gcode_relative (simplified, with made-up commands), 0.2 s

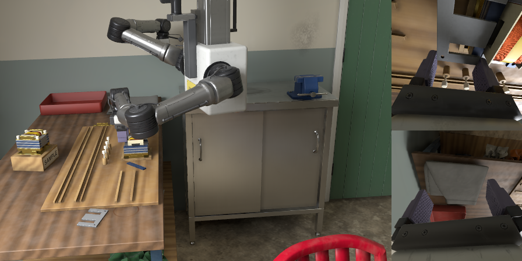R 48 -623 283, 0 0 -100, 0 100 0, 94. L 413 -11 76, 0 0 -100, 28 96 0, 63. Base. Camera 682 1652 703, -32 -88 -35, -94 35 -2

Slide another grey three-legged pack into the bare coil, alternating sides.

T2 G91 G1 X-0.8 Y3.3 Z-1.5 A0.0 B0.0 C0.0 S53.5
